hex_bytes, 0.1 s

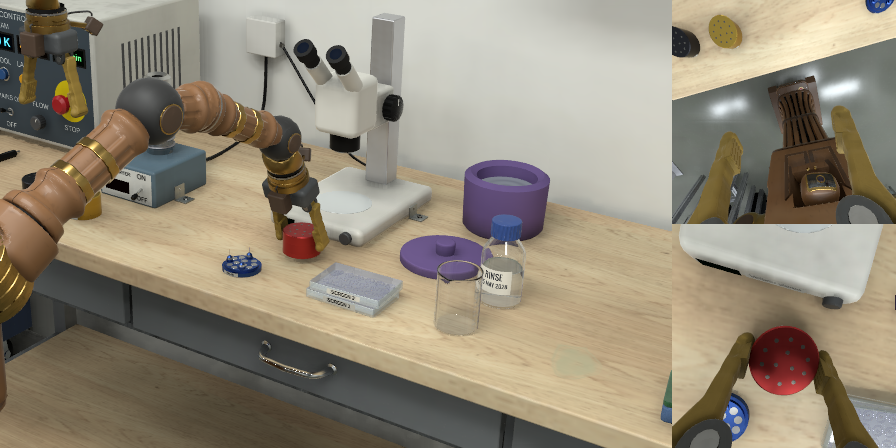R -35 793 1764, 18 94 28, 85 -1 -53, 66. L -439 557 1732, 0 100 0, 85 0 -53, 100. Camera 834, 1 40 92, 100 -3 0

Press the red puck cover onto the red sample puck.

7EF80183380080080070F800800800800800800000
